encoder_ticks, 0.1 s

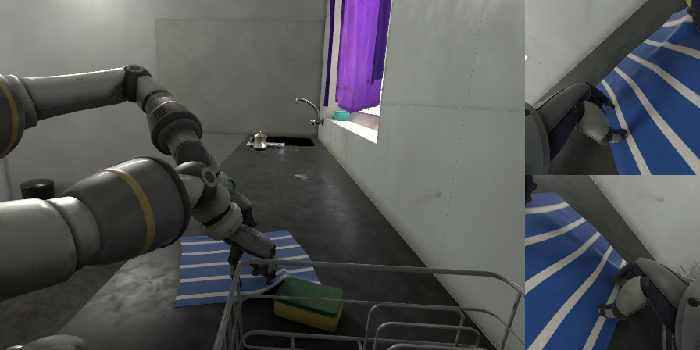R joints 107 8 -84 76 -136 68 -122, 759 103 835, 0 0 -100, 96 27 0, 26, tips 12 13 104, 13 66 105, 5 37 62, -8 34 55, -18 33 50. L joints -34 127 42 109 51 -50 91, 706 287 834, 0 0 -100, -96 -28 0, 25, tips 13 -13 104, 13 -65 105, 5 -37 63, -8 -34 56, -17 -33 50. Torso joints 130. Camera 799 -380 1141, -6 97 -24, 100 7 2
3263,2135,1089,2918,501,2827,662,26,12,13,104,13,66,105,5,37,62,-8,34,55,-18,33,50,1658,3494,2521,3283,2630,1480,3082,25,13,-13,104,13,-65,105,5,-37,63,-8,-34,56,-17,-33,50,130

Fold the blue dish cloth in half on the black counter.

3258,2133,1086,2912,497,2821,663,26,12,13,105,13,66,105,5,37,62,-8,34,55,-18,33,50,1649,3497,2520,3278,2622,1485,3088,26,13,-13,105,13,-65,105,5,-37,63,-8,-34,56,-17,-33,50,130
